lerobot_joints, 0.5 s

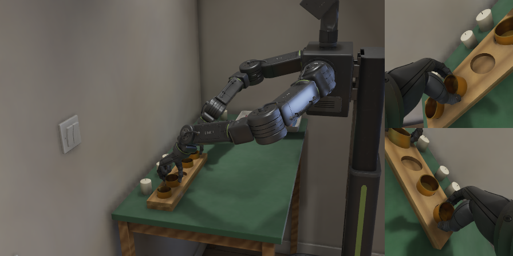R joints 78 -1 -104 73 46 -54 68, 545 145 50, 0 0 -100, 90 43 0, 43, tips 12 10 104, 20 66 106, 5 66 106, -8 36 47, -19 35 42. L joints 60 71 -80 96 55 -41 34, 544 385 54, 0 5 -100, -100 8 1, 43, tips 13 -8 104, 21 -63 105, 5 -63 105, -9 -36 47, -18 -35 43. Torso joints 785. Base. Camera -9 1644 749, 32 -88 -35, -94 -33 -5
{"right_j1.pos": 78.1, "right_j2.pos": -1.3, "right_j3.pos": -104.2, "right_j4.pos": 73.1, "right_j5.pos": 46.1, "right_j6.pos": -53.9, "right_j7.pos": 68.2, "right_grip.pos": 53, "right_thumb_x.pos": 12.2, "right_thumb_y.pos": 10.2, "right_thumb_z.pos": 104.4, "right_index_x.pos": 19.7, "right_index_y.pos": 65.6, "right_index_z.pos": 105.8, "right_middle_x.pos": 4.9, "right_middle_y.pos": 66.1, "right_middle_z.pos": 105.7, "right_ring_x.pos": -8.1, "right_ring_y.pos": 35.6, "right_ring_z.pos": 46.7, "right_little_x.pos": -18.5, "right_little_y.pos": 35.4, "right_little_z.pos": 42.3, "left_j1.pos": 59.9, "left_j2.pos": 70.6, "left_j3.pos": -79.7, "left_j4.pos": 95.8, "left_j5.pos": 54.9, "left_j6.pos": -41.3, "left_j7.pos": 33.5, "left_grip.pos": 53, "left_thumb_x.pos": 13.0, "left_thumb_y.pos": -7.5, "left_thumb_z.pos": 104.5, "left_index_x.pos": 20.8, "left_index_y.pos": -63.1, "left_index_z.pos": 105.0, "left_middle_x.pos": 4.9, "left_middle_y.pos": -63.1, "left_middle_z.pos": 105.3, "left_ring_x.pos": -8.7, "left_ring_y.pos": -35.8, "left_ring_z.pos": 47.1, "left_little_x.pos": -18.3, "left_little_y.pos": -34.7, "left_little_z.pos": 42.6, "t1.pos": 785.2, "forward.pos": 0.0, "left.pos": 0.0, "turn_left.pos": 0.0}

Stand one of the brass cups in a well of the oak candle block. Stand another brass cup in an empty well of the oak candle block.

{"right_j1.pos": 78.1, "right_j2.pos": -1.3, "right_j3.pos": -104.2, "right_j4.pos": 73.2, "right_j5.pos": 46.1, "right_j6.pos": -54.0, "right_j7.pos": 68.3, "right_grip.pos": 35, "right_thumb_x.pos": 13.0, "right_thumb_y.pos": 26.1, "right_thumb_z.pos": 102.4, "right_index_x.pos": 18.6, "right_index_y.pos": 56.6, "right_index_z.pos": 104.6, "right_middle_x.pos": 4.9, "right_middle_y.pos": 58.9, "right_middle_z.pos": 104.3, "right_ring_x.pos": -8.2, "right_ring_y.pos": 35.8, "right_ring_z.pos": 46.5, "right_little_x.pos": -18.3, "right_little_y.pos": 35.5, "right_little_z.pos": 42.3, "left_j1.pos": 60.3, "left_j2.pos": 70.7, "left_j3.pos": -79.5, "left_j4.pos": 97.1, "left_j5.pos": 53.1, "left_j6.pos": -43.3, "left_j7.pos": 34.6, "left_grip.pos": 35, "left_thumb_x.pos": 14.7, "left_thumb_y.pos": -23.8, "left_thumb_z.pos": 102.8, "left_index_x.pos": 19.8, "left_index_y.pos": -55.3, "left_index_z.pos": 103.7, "left_middle_x.pos": 5.1, "left_middle_y.pos": -54.9, "left_middle_z.pos": 103.3, "left_ring_x.pos": -9.0, "left_ring_y.pos": -35.2, "left_ring_z.pos": 46.7, "left_little_x.pos": -18.0, "left_little_y.pos": -34.7, "left_little_z.pos": 42.6, "t1.pos": 785.3, "forward.pos": 0.0, "left.pos": 0.0, "turn_left.pos": 0.0}
